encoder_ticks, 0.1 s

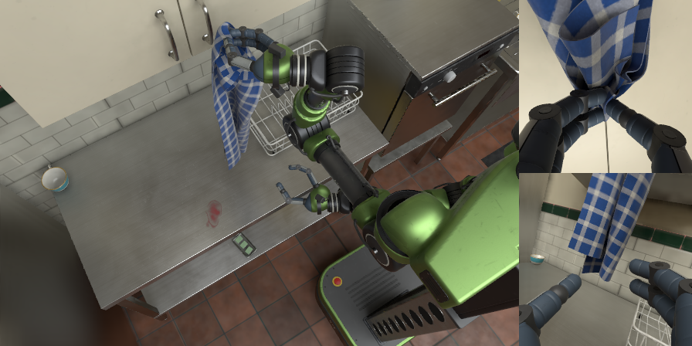R joints -64 2 107 -3 -25 68, 429 284 1163, 88 43 20, 33 -86 38, 49, tips 0 -34 146, 12 32 146, -12 32 146. L joints -1 74 127 -61 -101 -120, 557 353 1688, 94 31 -14, -29 95 15, 0, tips 0 8 145, 12 -7 146, -12 -7 147. Torso joints 698. Camera 12 596 2360, 36 -19 -91, -51 -86 -3
1324,2074,3267,2008,1768,2823,49,0,-34,146,12,32,146,-12,32,146,2037,2896,3489,1359,895,685,0,0,8,145,12,-7,146,-12,-7,147,698

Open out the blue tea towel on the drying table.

1310,2102,3208,1800,1774,2903,50,0,-35,146,12,33,146,-12,33,146,2018,2895,3488,1340,902,683,0,0,-13,133,12,9,139,-12,10,138,698
